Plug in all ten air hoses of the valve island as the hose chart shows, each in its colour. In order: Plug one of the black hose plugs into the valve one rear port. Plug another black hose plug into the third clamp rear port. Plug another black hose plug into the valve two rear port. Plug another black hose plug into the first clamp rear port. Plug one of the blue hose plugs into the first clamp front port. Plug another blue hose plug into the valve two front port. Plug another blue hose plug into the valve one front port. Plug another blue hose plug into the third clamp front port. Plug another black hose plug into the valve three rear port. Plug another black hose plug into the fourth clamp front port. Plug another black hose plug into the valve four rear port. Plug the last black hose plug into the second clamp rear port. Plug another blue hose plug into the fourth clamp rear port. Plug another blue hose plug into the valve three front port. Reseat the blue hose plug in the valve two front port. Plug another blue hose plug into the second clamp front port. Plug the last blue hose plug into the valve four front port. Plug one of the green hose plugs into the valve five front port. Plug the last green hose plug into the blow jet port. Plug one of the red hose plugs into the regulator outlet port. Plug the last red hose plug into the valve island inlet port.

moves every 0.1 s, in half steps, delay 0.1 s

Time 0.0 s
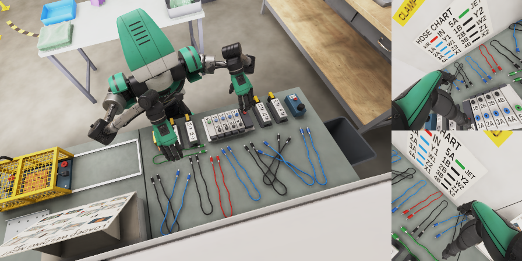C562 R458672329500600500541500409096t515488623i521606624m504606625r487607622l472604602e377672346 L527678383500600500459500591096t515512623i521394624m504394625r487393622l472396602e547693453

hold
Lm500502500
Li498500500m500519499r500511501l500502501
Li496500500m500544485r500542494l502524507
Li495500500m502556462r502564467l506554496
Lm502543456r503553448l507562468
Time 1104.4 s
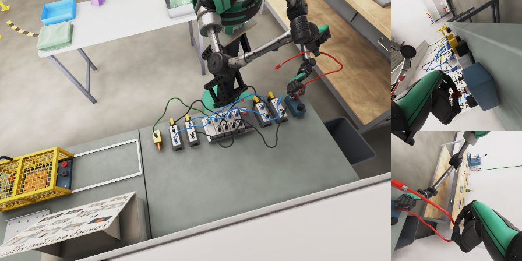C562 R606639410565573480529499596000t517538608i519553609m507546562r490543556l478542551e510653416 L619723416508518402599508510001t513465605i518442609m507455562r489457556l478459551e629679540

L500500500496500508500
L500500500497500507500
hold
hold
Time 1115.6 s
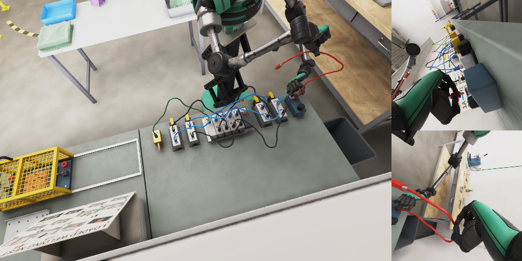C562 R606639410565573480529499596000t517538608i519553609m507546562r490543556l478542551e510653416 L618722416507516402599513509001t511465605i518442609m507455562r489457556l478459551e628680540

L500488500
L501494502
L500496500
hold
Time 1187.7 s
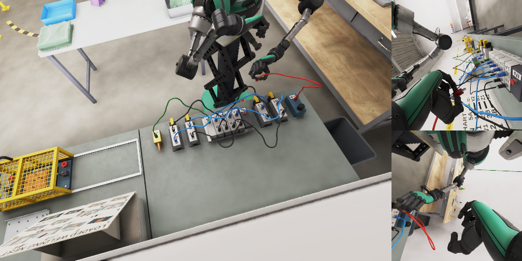C562 R547630417575559471540495592022t517521607i517572608m506544574r490540566l479539559e468671433 L556686417485529405597523492002t519466606i520443607m507456563r490457556l478458551e636663525

R436550486500510486500e490566577 L471536493495496486500
R444562486500510486500e483558587 L472536491495496486500
R450568488499510488500e475548593 L473538485495496489500
R457574491498508490500e476538595 L475536481496496491500
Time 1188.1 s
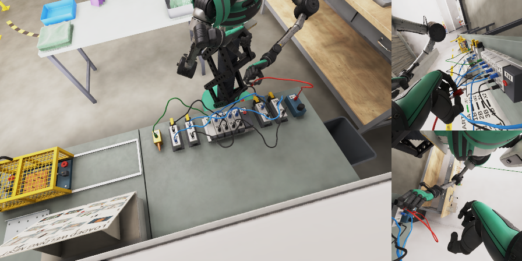C562 R535640414579551465544492589022t517521607i517572608m506544574r490540566l479539559e465684450 L550694415490526404599514494002t519466606i520443607m507456563r490457556l478458551e631668522

R463576492498508490500 L481536477496496491500
R467578491499506491500e485524591 L483534473496496491500
R470578492499506491500e486516585 L485534471496496491500
R471580493499506491500 L487534470496496491500
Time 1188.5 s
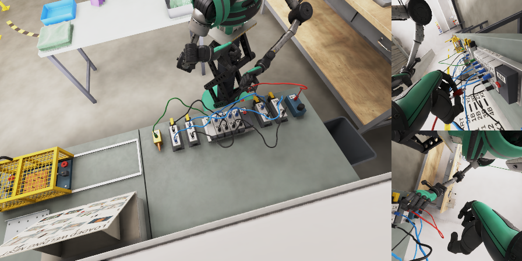C562 R528655413580545461548490587022t517521607i517572608m506544574r490540566l479539559e462689468 L546701410495524403600507496002t519466606i520443607m507456563r490457556l478458551e624672518

R475580495499506491500 L488536472495496489500
R479580495500506493500 L491534470496496491500
R484582494500506493500e502504559 L494536470497498492500
R485582496500506493500e488494557 L497538471
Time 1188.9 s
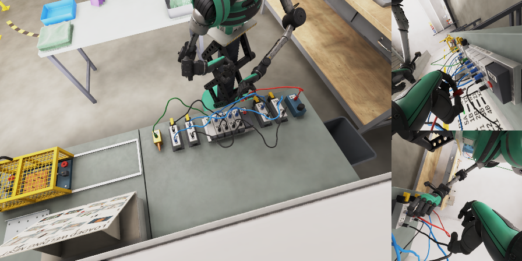C562 R523671411582539457551487585022t517521607i517572608m506544574r490540566l479539559e465693482 L544708404499521402600501499002t519466606i520443607m507456563r490457556l478458551e616677515

R486582497500504493500 L496538473
R489572498500504493500e493494539 L498532477
R493562500498504494500e483490529 L501528480
R494546499 L501520484
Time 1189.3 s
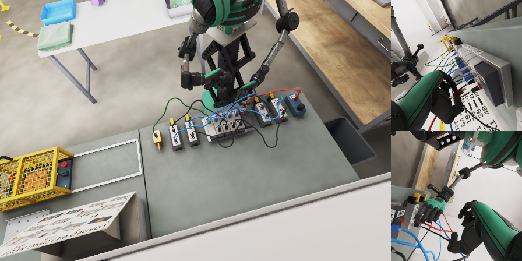C562 R521686410582534454553484583022t517521607i517572608m506544574r490540566l479539559e463691490 L544715398499521402600499499002t519466606i520443607m507456563r490457556l478458551e609680514

R497532499499502498500 L500514490
R499514498
hold
R500500500 L500500500
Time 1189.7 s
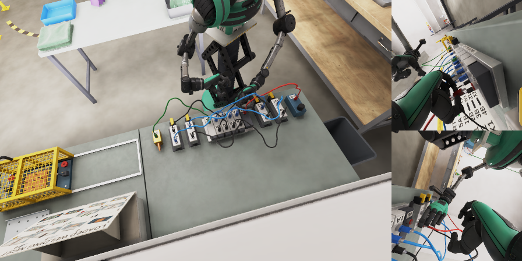C562 R520692410582532453554484583022t517521607i517572608m506544574r490540566l479539559e463691491 L544718396499521402600500499002t519466606i520443607m507456563r490457556l478458551e607681513

hold
hold
hold
hold
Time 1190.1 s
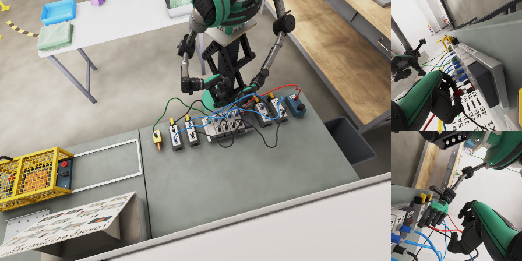C562 R520692410582532453554484583022t517521607i517572608m506544574r490540566l479539559e463691491 L544718396499521402600499499002t519466606i520443607m507456563r490457556l478458551e607681513

hold
hold
hold
hold
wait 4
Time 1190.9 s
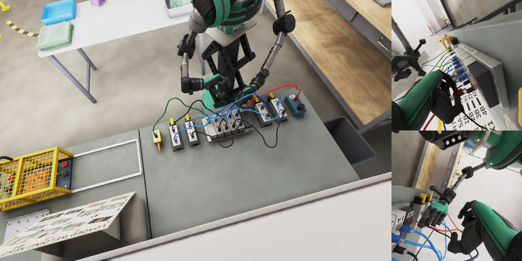C562 R520692410582532453554484583022t517521607i517572608m506544574r490540566l479539559e463691491 L544718396499521402600499499002t519466606i520443607m507456563r490457556l478458551e607681513

hold
hold
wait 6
Lt502486493
hold
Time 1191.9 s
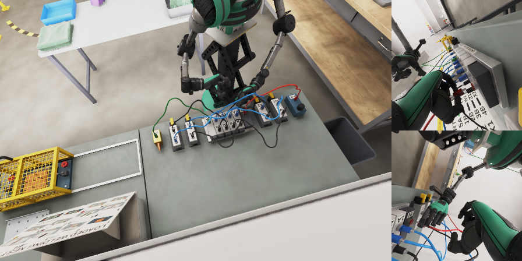C562 R520692410582532453554484583022t517521607i517572608m506544574r490540566l479539559e463691491 L544718396499521402600499499002t519466606i520443607m507456563r490457556l478458551e607681513

hold
hold
hold
hold
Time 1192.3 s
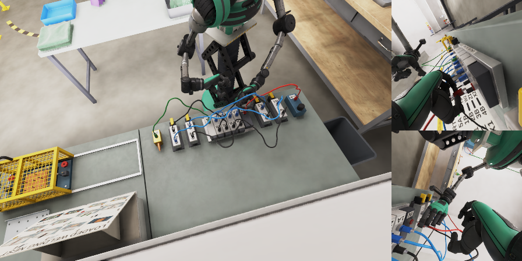C562 R520692410582532453554484583022t517521607i517572608m506544574r490540566l479539559e463691491 L544718396499521402600499499002t519466606i520443607m507456563r490457556l478458551e607681513

hold
hold
L500500500498498501500
L500504500496494501500
L500508500494492502500
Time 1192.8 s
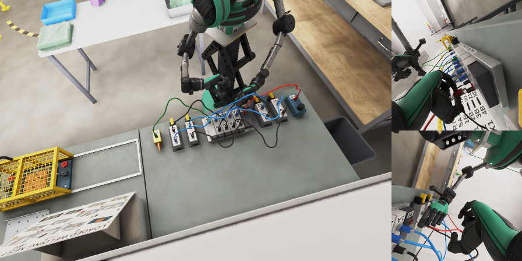C562 R520692410582532453554484583022t517521607i517572608m506544574r490540566l479539559e463691491 L544718396500520402600500500002t519466606i520443607m507456563r490457556l478458551e605682514

L502510499493490500500
L502510499493490500500
L501510497491490501500
L501508497494490502500
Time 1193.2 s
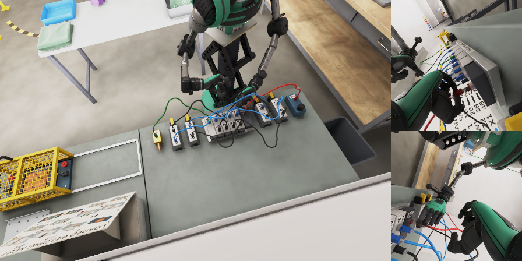C562 R520692410582532453554484583022t517521607i517572608m506544574r490540566l479539559e463691491 L544720396507515401600501507002t519466606i520443607m507456563r490457556l478458551e598688519

L502506499
hold
L501500502
hold
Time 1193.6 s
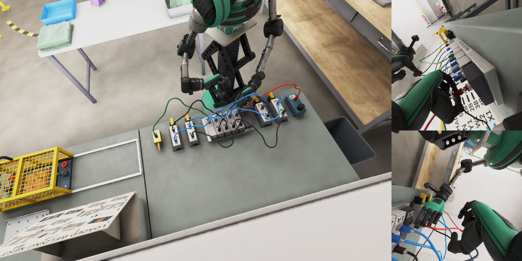C562 R520692410582532453554484583022t517521607i517572608m506544574r490540566l479539559e463691491 L545721396509514401600501510002t519466606i520443607m507456563r490457556l478458551e595689520

hold
hold
hold
hold
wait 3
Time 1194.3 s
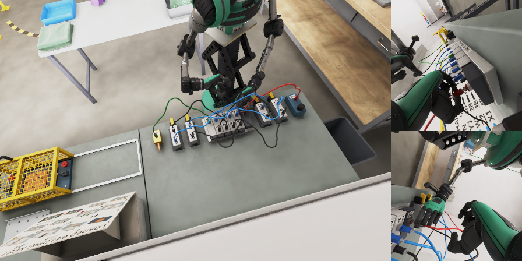C562 R520692410582532453554484583022t517521607i517572608m506544574r490540566l479539559e463691491 L545721396509514401600501510002t519466606i520443607m507456563r490457556l478458551e595689520

hold
hold
hold
hold
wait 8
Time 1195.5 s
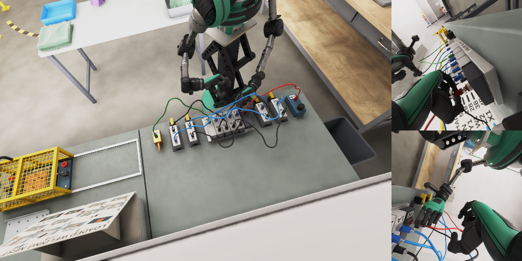C562 R520692410582532453554484583022t517521607i517572608m506544574r490540566l479539559e463691491 L545721396509514401600501510002t519466606i520443607m507456563r490457556l478458551e595689520

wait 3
L502500499
L501500497
L501504497
L500506500e496498498
L501508502
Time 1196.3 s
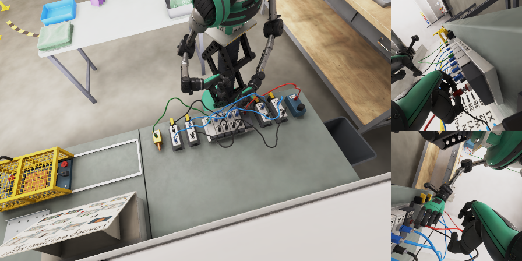C562 R520692410582532453554484583022t517521607i517572608m506544574r490540566l479539559e463691491 L545721395509514401600501510002t519466606i520443607m507456563r490457556l478458551e595689520

L500508500
L500510500e498500497
L500510500
hold
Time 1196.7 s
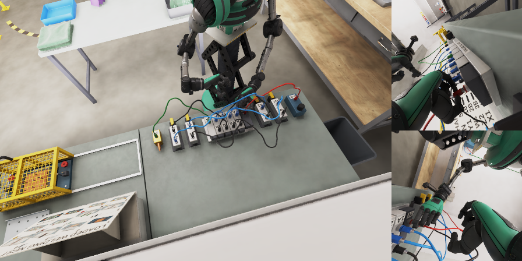C562 R520692410582532453554484583022t517521607i517572608m506544574r490540566l479539559e463691491 L545722395509513401600501510002t519466606i520443607m507456563r490457556l478458551e594689519

hold
hold
L501508502
L501514502
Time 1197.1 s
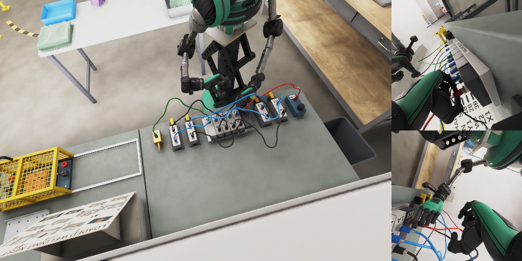C562 R520692410582532453554484583022t517521607i517572608m506544574r490540566l479539559e463691491 L545723395509514401600501510002t518466606i519443607m507456563r490457556l478458551e594689519

L501518502
L501520502
L503522501
L504522502
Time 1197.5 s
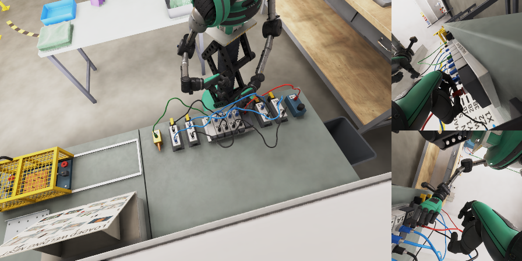C562 R520692411582532453554484583022t517521607i517572608m506544574r490540566l479539559e463691491 L544724396509513401600502509001t516466606i519443607m507456563r490457556l478458551e593689519

L506524501
L506526501
Lt503486492
L503522501
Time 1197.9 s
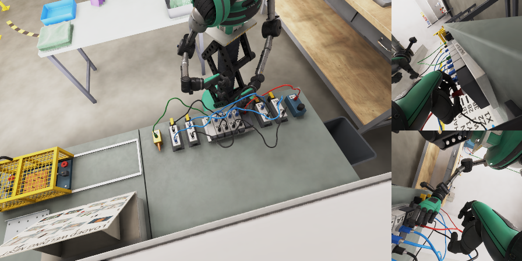C562 R520692411582532453554484583022t517521607i517572608m506544574r490540566l479539559e463691491 L544725396509513401600502509001t516465606i519443607m507456563r490457556l478458551e592689519

L504524499
L503524501
hold
L503522501
hold
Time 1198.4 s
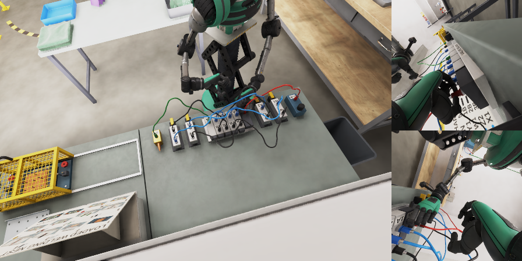C562 R520692411582532453554485583022t517521607i517572608m506544574r490540566l479539559e463691491 L544726396509513401600502509001t514465605i519443607m507456563r490457556l478458551e592689519

hold
L503516501
L503510501
L504506499
L504502499
L503500501e507498500
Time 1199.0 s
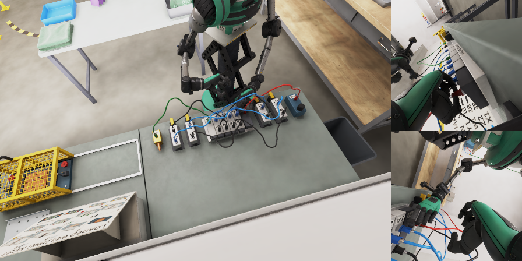C562 R520692410582532453554484583022t517521607i517572608m506544574r490540566l479539559e463691491 L544725396509514401600502509001t515465605i519443607m507456563r490457556l478458551e593689519

L503498501
L503498501
hold
hold
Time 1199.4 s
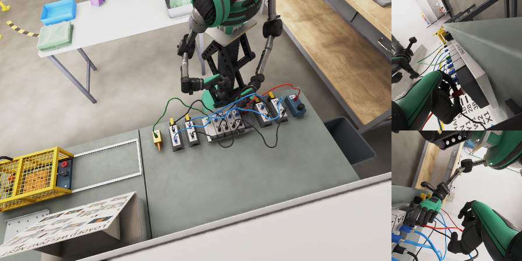C562 R520692410582532453554484583022t517521607i517572608m506544574r490540566l479539559e463691491 L545725396509514401600501510001t516465605i520443607m507456563r490457556l478458551e594689519

hold
hold
hold
L502498499
hold
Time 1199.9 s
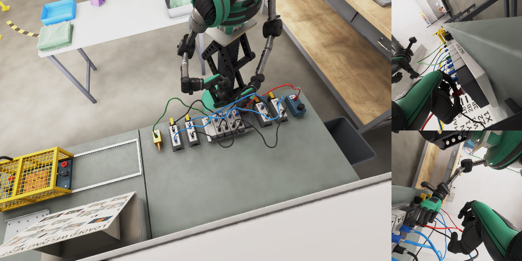C562 R520692410582532453554484583022t517521607i517572608m506544574r490540566l479539559e463691491 L545725396509514401600501510001t517465605i520443607m507456563r490457556l478458551e594689519

L500496500e508496497
hold
hold
L501496502t501486492i502515491
